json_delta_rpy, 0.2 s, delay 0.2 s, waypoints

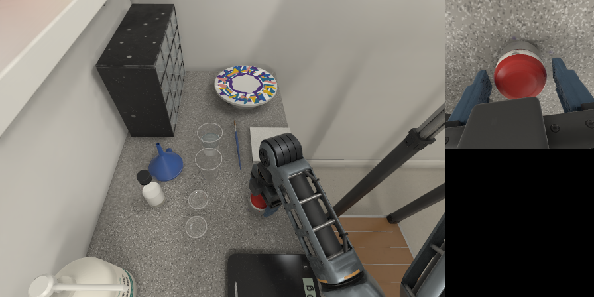R 643 -34 959, 3 2 -100, 38 -93 0, 80. Camera 754 230 1556, 0 -59 -80, -100 -1 0

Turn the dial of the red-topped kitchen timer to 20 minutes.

{"arm": {"position": {"x": 0.5, "y": -0.1, "z": 2.5}, "rotation": {"roll": -0.5, "pitch": 0.8, "yaw": 0.0}}}
